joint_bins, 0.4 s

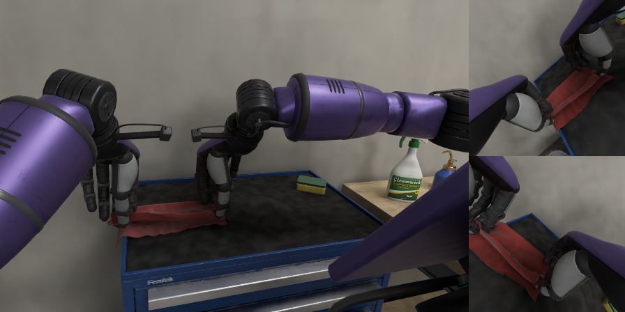R joints 101 -21 -90 60 -119 80 -106, 761 354 27, -1 0 -100, 99 15 -1, 59, tips 26 42 217, 37 128 219, 7 127 219, -22 123 213, -48 126 191. L joints 39 65 -10 114 66 -87 21, 711 586 47, 0 0 -100, -99 12 0, 0, tips 26 -71 218, 38 -92 221, 7 -88 220, -22 -88 213, -48 -91 191. Torso joints 393. Camera 12 541 431, 90 -29 -32, -29 -96 5

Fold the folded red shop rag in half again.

129 129 127 133 127 130 132 40 129 144 124 128 117 127 128 121 127 128 128 128 128 128 128 128 128 128 128 128 128 128 0 128 128 128 128 128 128 128 128 128 128 128 128 128 128 128 128
